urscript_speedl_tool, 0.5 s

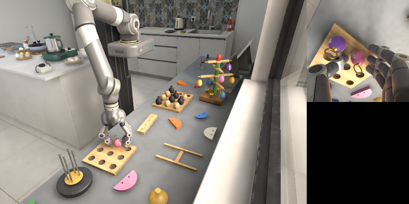R -197 609 734, 2 99 -11, 98 0 18, 46, tips 0 -35 176, 30 33 178, 0 34 178, -30 33 178. Base. Camera 1451, -2 48 88, 100 3 0

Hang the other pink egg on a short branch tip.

speedl(in_tool([0.001, 0.000, 0.003, 0.00, 0.00, 0.00]), a=5)
rq_move(197)
set_thumb([0.000, 0.009, 0.000])
set_index([0.000, -0.010, 0.000])
set_middle([0.000, -0.012, 0.000])
set_ring([0.000, -0.010, 0.000])
set_base([0.000, 0.000, 0.000])
